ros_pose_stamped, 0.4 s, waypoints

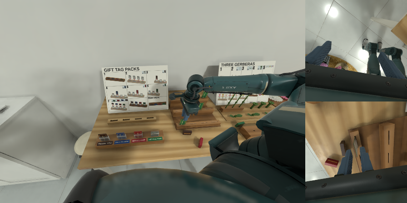R 335 -362 102, 0 0 -100, 92 -38 0, 19. L 352 378 213, 0 0 -100, 0 -100 0, 110. Base. Head -28 42. Camera 103 -39 534, 65 -35 -67, -47 -88 0
right_pose: {position: {x: 0.3353, y: -0.3615, z: 0.1017}, orientation: {x: 0.832, y: 0.555, z: 0.000, w: 0.002}}
right_gripper: {position: 0.0190}
left_pose: {position: {x: 0.3517, y: 0.3782, z: 0.2129}, orientation: {x: 1.000, y: 0.000, z: 0.001, w: 0.001}}
left_gripper: {position: 0.1100}
base: {forward: 0.0000, left: 0.0000, turn_left: 0.000}
head: {pan: -0.490, tilt: 0.734}

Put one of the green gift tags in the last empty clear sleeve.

right_pose: {position: {x: 0.3353, y: -0.3641, z: 0.0818}, orientation: {x: 0.832, y: 0.555, z: -0.001, w: 0.002}}
base: {forward: -0.0001, left: -0.0001, turn_left: 0.000}
